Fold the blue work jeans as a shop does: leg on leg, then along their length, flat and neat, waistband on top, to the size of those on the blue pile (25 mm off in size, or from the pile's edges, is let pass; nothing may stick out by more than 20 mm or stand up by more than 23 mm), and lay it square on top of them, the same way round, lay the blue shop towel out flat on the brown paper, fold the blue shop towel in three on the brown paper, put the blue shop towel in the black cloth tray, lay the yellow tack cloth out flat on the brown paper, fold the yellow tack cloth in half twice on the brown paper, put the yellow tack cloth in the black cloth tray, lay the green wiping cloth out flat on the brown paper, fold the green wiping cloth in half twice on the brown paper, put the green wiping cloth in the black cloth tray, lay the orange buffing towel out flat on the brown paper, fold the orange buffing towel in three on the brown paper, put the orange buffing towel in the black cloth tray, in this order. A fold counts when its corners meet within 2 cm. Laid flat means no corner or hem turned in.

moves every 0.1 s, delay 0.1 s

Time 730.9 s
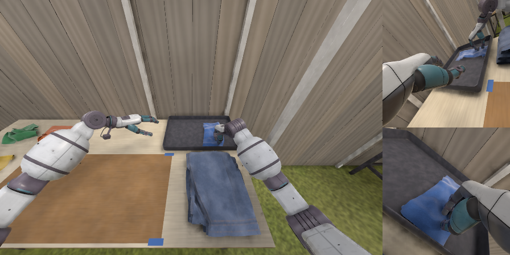C542 R544665401499600502487498599014t521541653i530575655m505575654e600638276 L429633390526594522428534439052t592408619i535339635m506333645e355612261 E500542

Rm501500501 Lt488489494i499498499m500496495
R501503500 Lt497507507i492527522m499524516
Rt500499500i500500501 Lt493525515i487568536m499583524
Lt479542514i491598528m501621487
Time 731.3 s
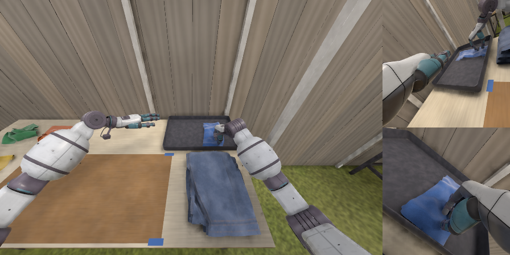C542 R544665401499600502487498599014t521541653i530576654m506575655e600638276 L429633390526594522428534439031t576377596i535331629m506319634e355612261 E500542

Lt464554502i497587510m503600451
Ri500499500 Lt465546492i501552497m502551441
Rt499499500 Lt475531492m501512467
Lt486514494i500505499m501503489
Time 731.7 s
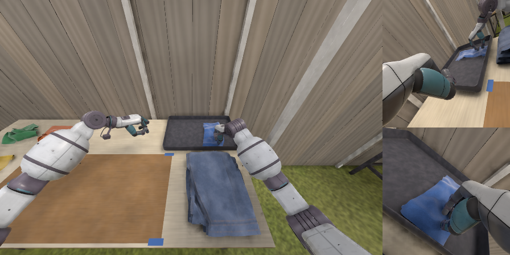C542 R544665401499600502487498599014t522541653i530575655m506575655e600638275 L429633390526594522428534439000t544430607i526434656m508443604e355612261 E500542

Lt495502496i500505499
Rt499499500 L510502506t498501498i500502499
Rm499501500 L526505515500498500500t498500498i500503499
L538507523500497500500t498501498i500502499
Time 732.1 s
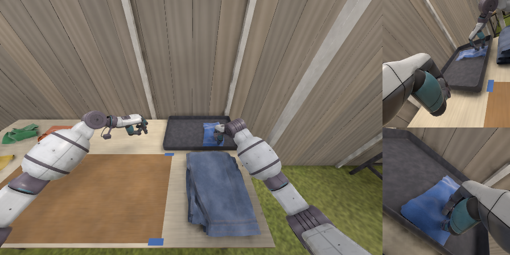C542 R545665401500600502487498599014t521541653i530575655m506575655e601638276 L431634391526594522428534439000t532445602i526439654m509446593e356612263 E500542

L541507525501496500500
L541506525501496500500i500501500
Ri500501500 L540506524501496500500
L541506524501497500500
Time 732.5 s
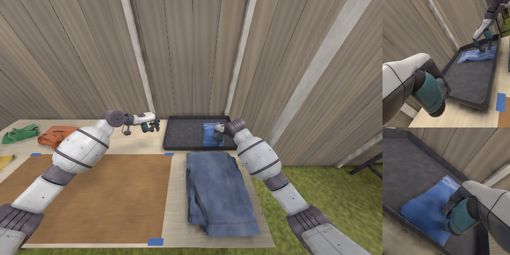C542 R544665401499600502487498599014t521541653i530574655m505575654e600638275 L447637401525594523431534436000t530446600i526441653m509446593e367618273 E500542

L541508524501497500500
Rm501500499 L542507524501496500500
Rm501500500 L542507524501496500500
Rt500499501 L541508525502496500500
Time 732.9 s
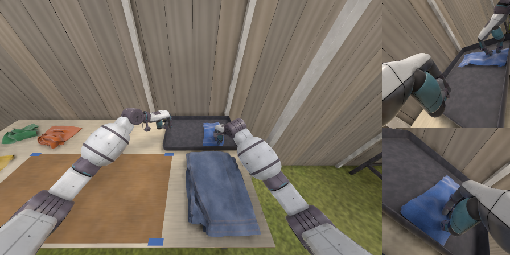C542 R544665401500600502487498599014t521541653i530575654m505575654e600638275 L465640411525594524435535433000t530446600i526440654m509446593e382622285 E500542

Rt500499500m500501500 L540510525502496500500
Rt501503499i500498499m500499499 L539512525501496500500
Rt501504499i500497500m500499500 L539514525501496500500
L539516525501496500500
